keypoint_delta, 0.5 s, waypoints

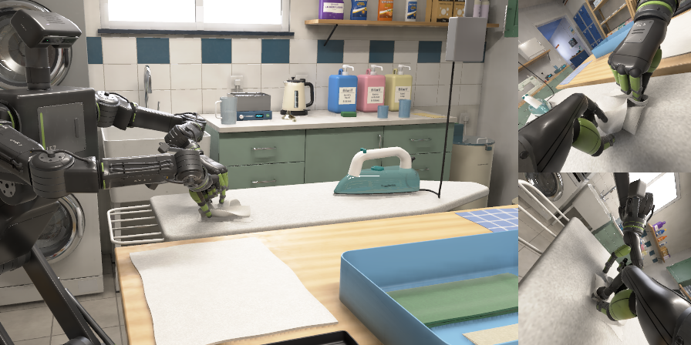R -134 437 1336, 28 93 26, -8 -25 97, 0, tips 14 37 125, 17 50 125, 7 45 63, -10 43 56, -22 42 51. L -122 435 1431, 17 96 -20, -87 24 44, 13, tips 15 -27 124, 15 -66 125, 7 -43 73, -10 -41 63, -21 -39 58. Camera 462, 0 24 97, 100 -1 0

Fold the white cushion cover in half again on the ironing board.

R500500500t503523491i503479490m500500501r500500500l500500500 L500483500491501504500499495t500504500i500495500m500500502r500501503l500501501
